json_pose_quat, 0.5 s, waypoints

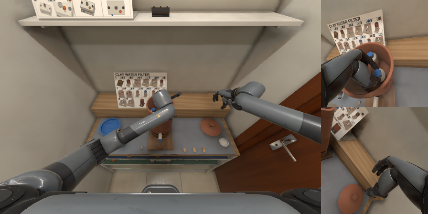R 586 -375 366, 5 -10 -99, 96 27 2, 52, tips 17 12 124, 27 81 125, 6 81 124, -13 41 66. L 564 -34 335, 0 -32 -95, -86 -48 16, 12, tips 17 -24 124, 25 -61 126, 6 -43 75, -13 -40 66. Base. Head 0 50. Camera 127 0 875, 64 0 -77, 0 -100 0
{"right": {"position": [0.586, -0.375, 0.366], "rotation": [0.048, 0.604, 0.795, -0.025], "gripper": 0.052, "thumb": [0.017, 0.012, 0.124], "index": [0.027, 0.081, 0.125], "middle": [0.006, 0.081, 0.124], "ring": [-0.013, 0.041, 0.066]}, "left": {"position": [0.564, -0.034, 0.335], "rotation": [0.141, 0.855, -0.491, 0.083], "gripper": 0.012, "thumb": [0.017, -0.024, 0.124], "index": [0.025, -0.061, 0.126], "middle": [0.006, -0.043, 0.075], "ring": [-0.013, -0.040, 0.066]}, "base": [0.000, 0.000, 0.000], "head": [0.000, 0.873]}

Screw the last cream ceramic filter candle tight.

{"right": {"position": [0.586, -0.375, 0.367], "rotation": [0.048, 0.602, 0.797, -0.024], "thumb": [0.017, 0.013, 0.124]}, "left": {"position": [0.565, -0.034, 0.335], "rotation": [0.154, 0.767, -0.621, 0.055], "gripper": 0.000, "thumb": [0.018, -0.041, 0.120], "index": [0.024, -0.043, 0.119], "middle": [0.006, -0.043, 0.070], "ring": [-0.013, -0.040, 0.061]}, "head": [0.003, 0.872]}
